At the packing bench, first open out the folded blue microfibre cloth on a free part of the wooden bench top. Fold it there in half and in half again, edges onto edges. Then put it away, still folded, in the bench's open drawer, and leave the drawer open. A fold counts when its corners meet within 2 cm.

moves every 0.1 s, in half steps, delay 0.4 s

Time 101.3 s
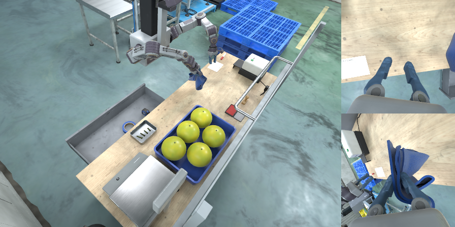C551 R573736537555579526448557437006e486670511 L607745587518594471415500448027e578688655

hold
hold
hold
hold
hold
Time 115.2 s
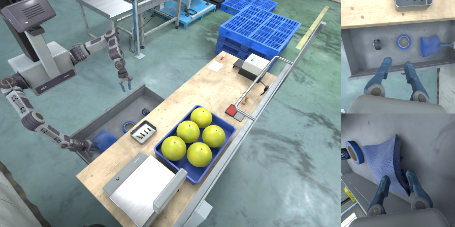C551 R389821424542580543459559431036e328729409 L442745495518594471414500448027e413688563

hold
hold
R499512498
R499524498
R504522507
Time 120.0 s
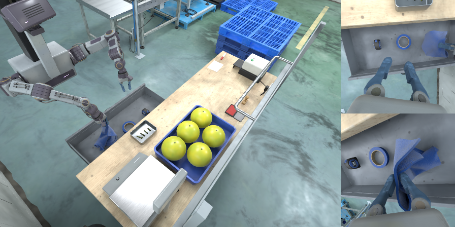C551 R410785446531595507443524422004e345695434 L442745495518594471414500448027e413688563

hold
hold
hold
hold
hold
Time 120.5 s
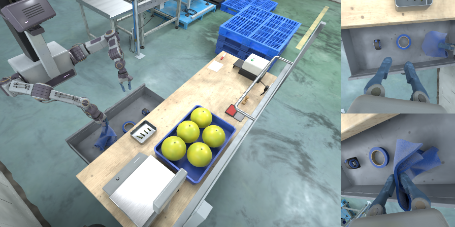C551 R410785446531595507443524422004e345695434 L442745495518594471414500448027e413688563

hold
hold
hold
hold
hold
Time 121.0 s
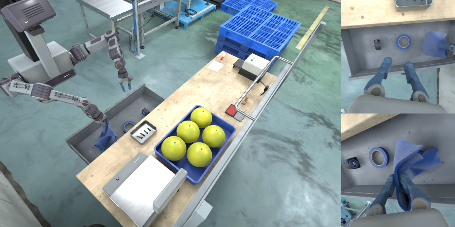C551 R410785446531595507443524422004e345695434 L442745495518594471414500448027e413688563

hold
hold
hold
hold
hold
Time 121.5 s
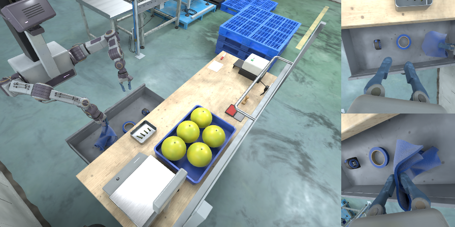C551 R410785446531595507443524422004e345695434 L442745495518594471414500448027e413688563

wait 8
R498470496496500502500 L490508507506500503500
R495442494494500501500 L481516516514500509500e495484491
R493422490494500501500 L475522522517500511500e494478485
R492420489495500503500 L474522523520500512500e493474483
R493418490493500504500 L472522524520500512500e495476482
R493418490493500504500 L472522524520500512500e494474480
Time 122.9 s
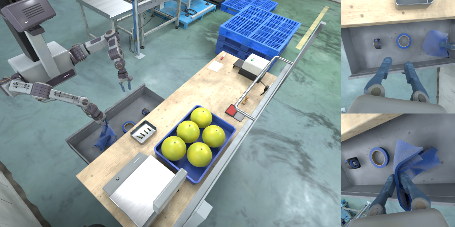C551 R410782446531595506443523421004e345694434 L441746496517595473414500448027e413688563

R493418490493500504500 L472522524519500510500e493476479
R494418489493502504500 L472522524519500510500e493478479
R493418490493502504500 L474522525520500512500e497484477
R494422492493500504500 L476520524517500511500
R495446494 L483514515514500509500
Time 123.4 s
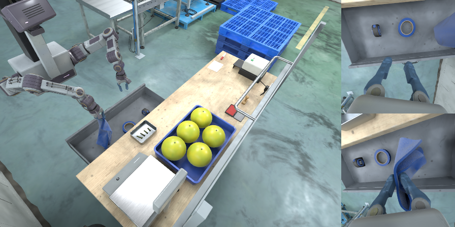C551 R408764444529596501443519420004e340681435 L435751501508599487414500448027e412683560

R498474496 L492506506506500503500
hold
hold
hold
hold
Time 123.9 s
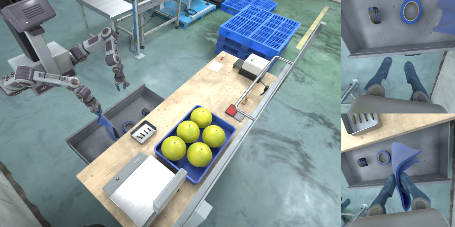C551 R406748442527596497442514420004e334672438 L430756506500600500414500448027e411680555

hold
hold
hold
hold
hold
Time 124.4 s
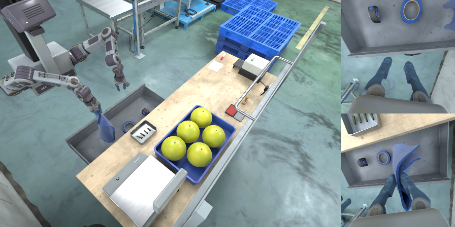C551 R406747442527596497442514420004e334671439 L430756506500600500414500448027e411680555

hold
hold
hold
hold
hold
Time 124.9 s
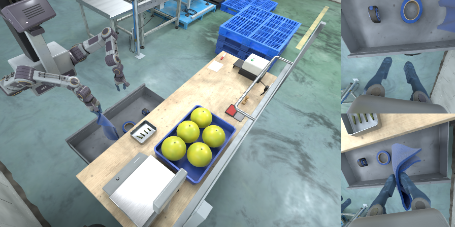C551 R406747442527596497442514420004e334671439 L430756506500600500414500448027e411680555

hold
hold
hold
hold
hold
